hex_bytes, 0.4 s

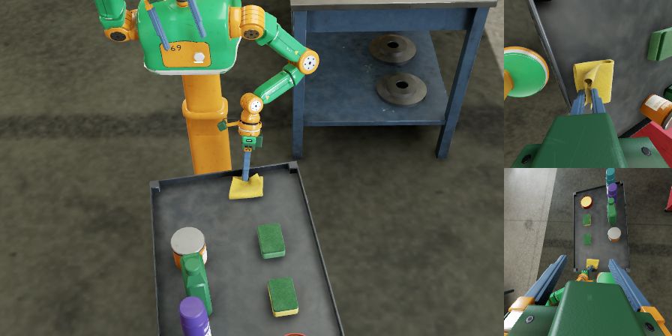R -190 859 1183, 30 87 -40, -95 31 -4, 80. L -74 1415 1244, -12 89 -43, 6 -43 -90, 12. Camera 2271, -3 74 67, 100 4 0

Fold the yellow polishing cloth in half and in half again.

8008008008008008000007FD7FC7D07F480B806CF1
